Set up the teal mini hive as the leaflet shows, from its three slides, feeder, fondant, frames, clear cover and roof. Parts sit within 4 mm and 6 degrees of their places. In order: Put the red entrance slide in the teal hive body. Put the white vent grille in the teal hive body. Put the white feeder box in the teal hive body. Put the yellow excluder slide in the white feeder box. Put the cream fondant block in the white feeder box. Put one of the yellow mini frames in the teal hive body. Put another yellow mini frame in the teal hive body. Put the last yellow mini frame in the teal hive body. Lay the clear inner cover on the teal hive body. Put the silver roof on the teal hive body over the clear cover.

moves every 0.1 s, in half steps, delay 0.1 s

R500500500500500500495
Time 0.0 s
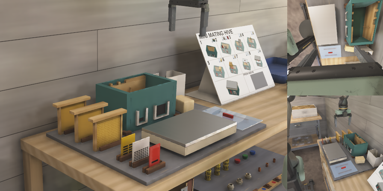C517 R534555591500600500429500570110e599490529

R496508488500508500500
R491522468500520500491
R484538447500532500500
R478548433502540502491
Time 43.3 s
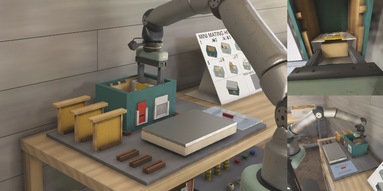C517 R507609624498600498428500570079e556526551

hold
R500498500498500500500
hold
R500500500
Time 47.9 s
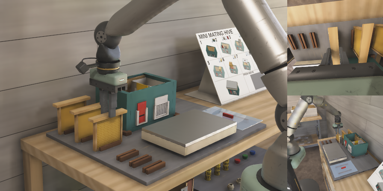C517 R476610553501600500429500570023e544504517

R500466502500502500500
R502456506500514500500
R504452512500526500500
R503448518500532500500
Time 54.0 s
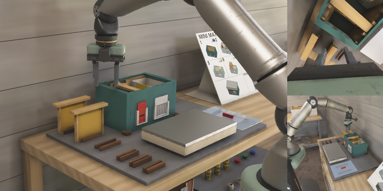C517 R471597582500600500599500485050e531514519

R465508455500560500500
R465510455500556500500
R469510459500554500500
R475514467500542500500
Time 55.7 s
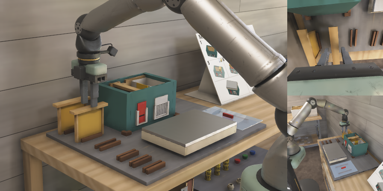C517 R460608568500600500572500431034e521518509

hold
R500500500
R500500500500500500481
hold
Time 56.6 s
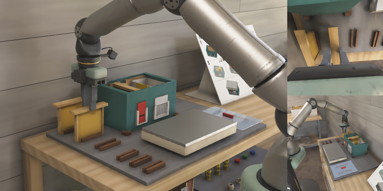C517 R461609568500600500572500431023e521518509

R504454504500488500500
R510446510500474500500
R512440514500466500500
R512436514500464500500
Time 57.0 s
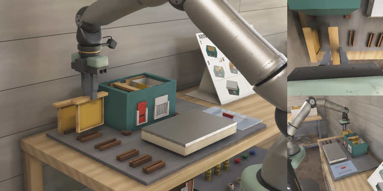C517 R461600569500600500579500438023e524515509

R512436514500464500500
R512438514500464500500
R513442516500464498500
R511446516500464500500
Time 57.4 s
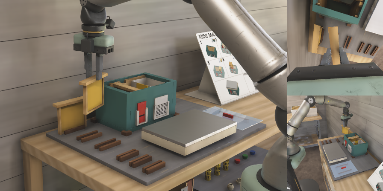C517 R464586572500600500593500462023e529511511

R513454516500464500500
R515456517500462500500
R519454525500462500500
R527452537500464500500
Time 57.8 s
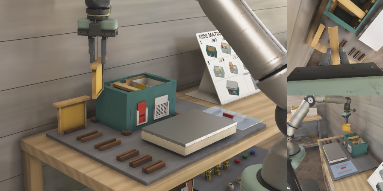C517 R467575576500600500600500490023e532510513

R536468547500464500500
R542488551500464500500
R544500553500464500500
R544504555500464500500
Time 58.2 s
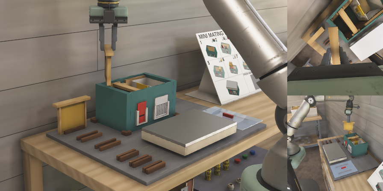C517 R475568585500600500598500518023e536510519

R542504553500464500500
R540506549500464498500
R538508549500464498500
R538510551500464500500
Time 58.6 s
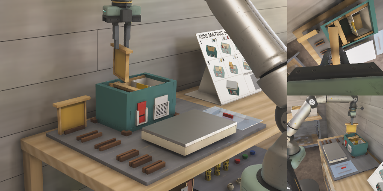C517 R484569597500600500589500545023e540512526

R540508551500464502500
R537508545500468500500
R525514531502478500500
R513518516502488500500
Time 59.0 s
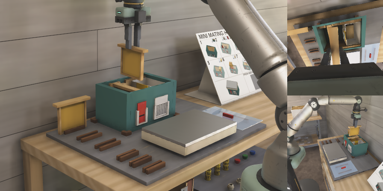C517 R493571608500600500574500567023e543515533

R506512506
R502506502500498500500
R500502500
hold
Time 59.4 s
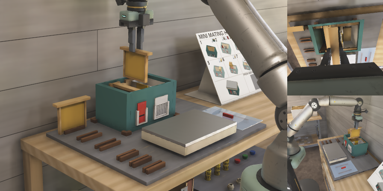C517 R495573610500600501570500571023e544515534

hold
hold
R500520500
R500544500e504502506
R500564500e502504508
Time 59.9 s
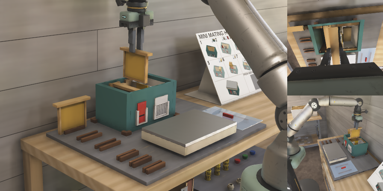C517 R495575610500600501570500571023e544515534

R500574500
R500578500
R500576500
R500560500
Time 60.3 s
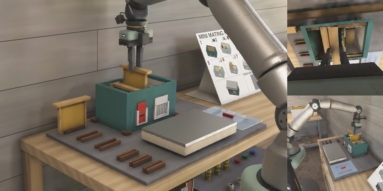C517 R494591610500600500570500571023e544517535

R500544500
R500532500
R500524500
R500512500
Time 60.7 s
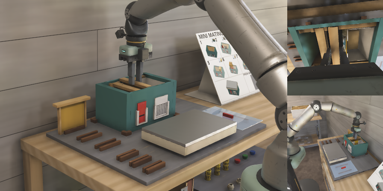C517 R494602610500600501570500571023e542519537

R500504500
hold
hold
R500500500500500500514
R500500500500500500505
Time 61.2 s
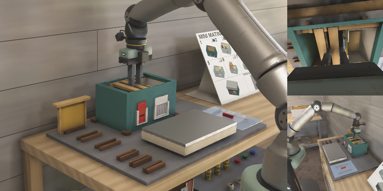C517 R494603610500600501570500571023e542519537

hold
hold
R500492500
R502476500
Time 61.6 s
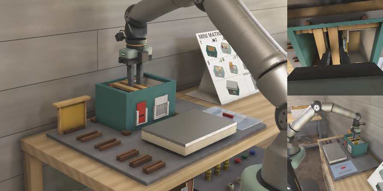C517 R494604610500600501570500571028e542519537

R490472494500510500500
R471480483500528500500
R453490476498542500508
R451492472498550500500
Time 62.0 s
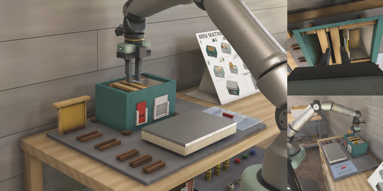C517 R492599608500600501577500564028e541519535

R453492474500554500504
R457492475500554500500
R451492472500550500504
R437492466500548500500
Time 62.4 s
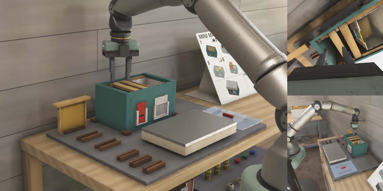C517 R481597603500600500596500529040e534521531

R429494460500548500506
R429500460500550502500
R435504464500552500500
R443508468500552500500
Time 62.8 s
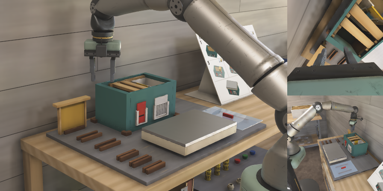C517 R467596594500600500600500492050e526525527

R447508472500552500500
R447508470500554502500
R447512470500552500500
R449512472500548500500
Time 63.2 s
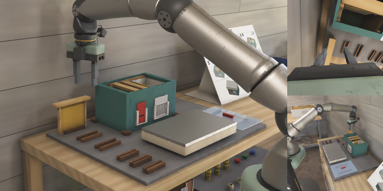C517 R454597588500600500588500453050e519532524

R463516479500536500500
R478520489500518502500
R492518496500506502500
R496512498500502500500
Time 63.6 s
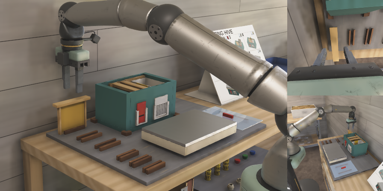C517 R446601583500600500572500431050e514538523

hold
hold
hold
hold
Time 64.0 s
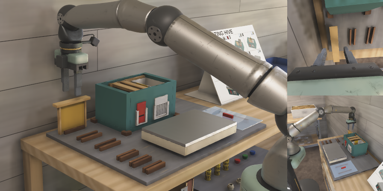C517 R445602583500600500572500430050e513539523

R500518500500500500490
R500532500500500500484
R500534500
R500526500
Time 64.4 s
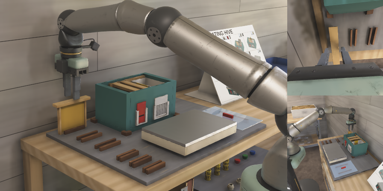C517 R445607583500600500572500430034e513540523

R500514498
hold
R500500500
R500500500500500500481
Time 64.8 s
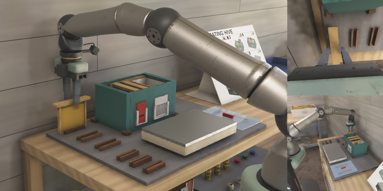C517 R445609582500600500572500430034e513540523

hold
hold
hold
R500498502
R500482502
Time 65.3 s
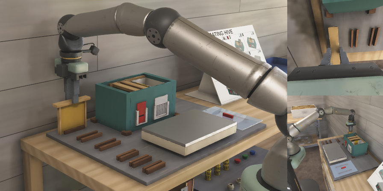C517 R445609582500600500572500430023e513540523

R500466500500498500500
R508460502500488500500
R514460506500474500500
R518458509500466500500
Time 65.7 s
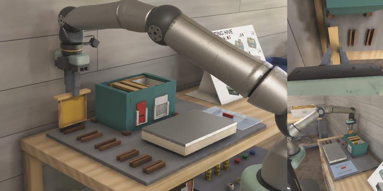C517 R446603583500600500576500435023e514539523

R520456507500464500500
R520454507500464500500
R520454507500464500500
R520456507500464500500
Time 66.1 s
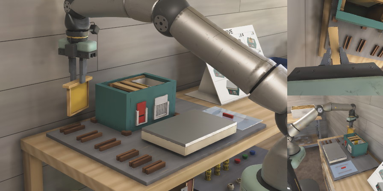C517 R451593585500600500591500459023e517533524

R518458507500462500500
R518460509500462500500
R518464509500464500500
R518466507500464500500
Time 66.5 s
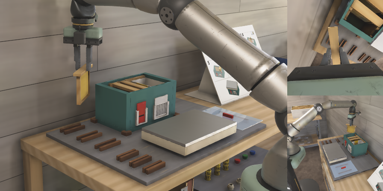C517 R455584586499600500599501486023e521529525

R516468507500464498500
R518468507500464498500
R522468509500464500500
R538466513500464500500
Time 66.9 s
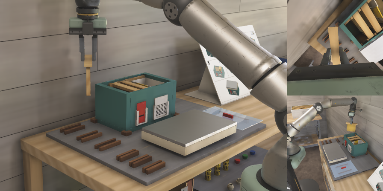C517 R458576588500600500599500515023e524527526

R549468520500464500500
R551480522498464500500
R549494520500464500500
R545500518500464500500
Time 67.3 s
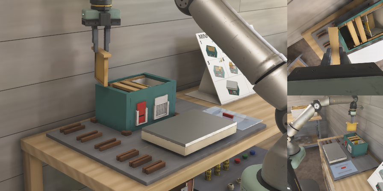C517 R469571592500600500591501541023e530521527

R544498515500462500500
R543500519500464498500
R539502517500468498500
R528510509500478500500
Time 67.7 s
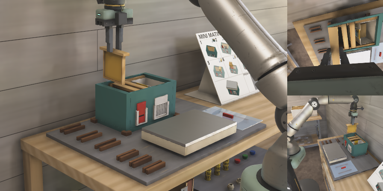C517 R479571596500600500576500565023e536515527

R516514505500490500500
R508510504500496500500
R502506502500498500500
hold
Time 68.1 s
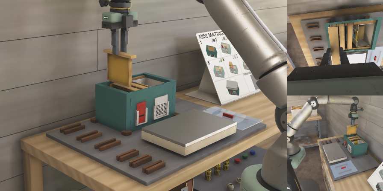C517 R482573597500600499570500571023e539513527

hold
hold
R500518500502498500500
R500540498
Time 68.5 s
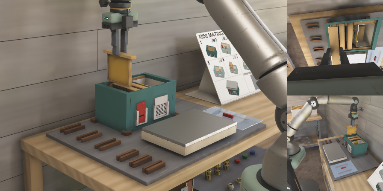C517 R482574597500600500570500571023e539513527

R500558498
R500568500
R500572500
R500566500
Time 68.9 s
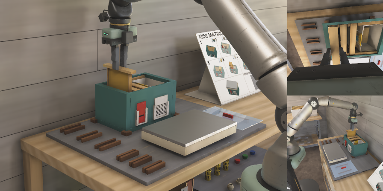C517 R482587597500600500570500572023e538514527

R500552500
R500538500
R500528500
R500520500
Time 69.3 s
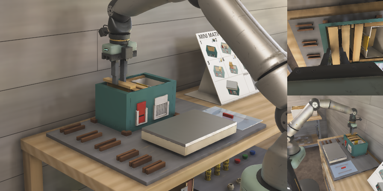C517 R482598597500600500570500572023e536516528

R500512500
hold
hold
R500500500500500500515
R500500500500500500509
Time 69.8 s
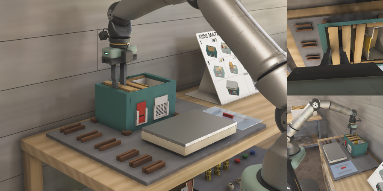C517 R482601597500600500570500572023e536517529

hold
hold
R500496500
R500484500
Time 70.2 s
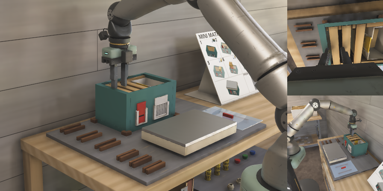C517 R482600597500600500570500572032e536517529

R502472494
R509480462500500502500
R518494427502500502504
R523498405504500502500
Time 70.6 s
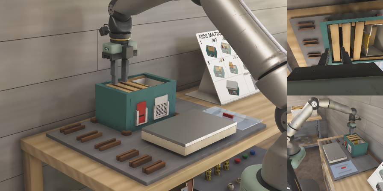C517 R482597594499600500570500572032e538513526

R525500399504500504500
R525508399502500504500
R525516399502500502500
R523528403504500502500
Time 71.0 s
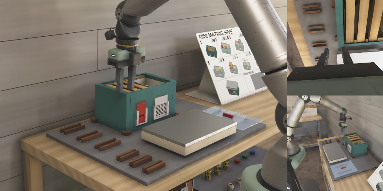C517 R488597572496600503570500572036e546500511

R525538405504500504500
R523546407502500504500
R521550411502500504504
R521548417504500502500
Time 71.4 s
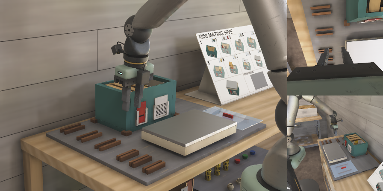C517 R493605550494600506570500572036e553493500

R520544425504500502500
R514534444
R509522464500500502500
R505512482
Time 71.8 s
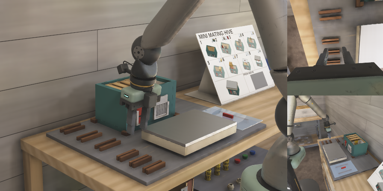C517 R497615534492599509570499572040e554492494

hold
hold
hold
B499499500
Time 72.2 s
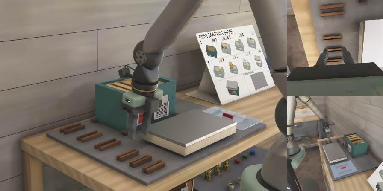C517 R498616532491599509570500572040e554491493

B496497500
R500500500 B489494500
B481490501
B473485501
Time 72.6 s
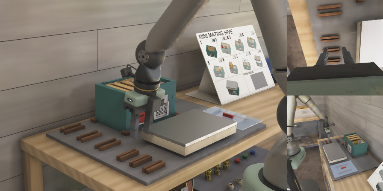C517 R500616534491599509570500572040e556491495

B466480500
B460477500
B454474500
B450471501
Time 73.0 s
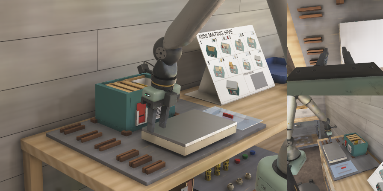C517 R513616548491599509570500572040e567491507

B446469501
B443468501
B442467500
B441466500
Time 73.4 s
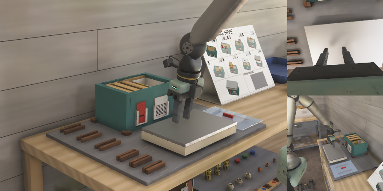C517 R532616567491599509569500572040e586491526

B441466501
B442467501
B445469501
B449471500
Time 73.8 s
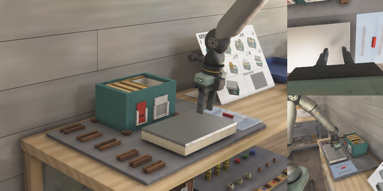C517 R553616589491599509569500572040e607491548

B453473500
B457476501
B463480501
B470483500
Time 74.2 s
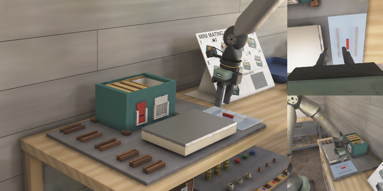C517 R570616605491599509569500572040e625491565

B478487500
B486491500
B493496500
hold
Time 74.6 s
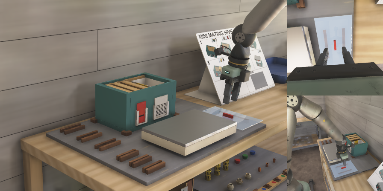C517 R576616613491599509569500572040e633491574

hold
hold
hold
R498520500
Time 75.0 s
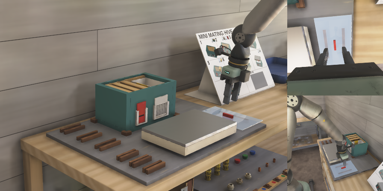C517 R576616613491599509569500572040e633491574

R496542500500500500492
R496550500
R498544500500500500488
R498536500
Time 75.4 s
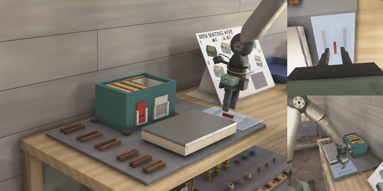C517 R576625613491599509569500572021e628494577

R500528500
R500516500
R500504500
hold
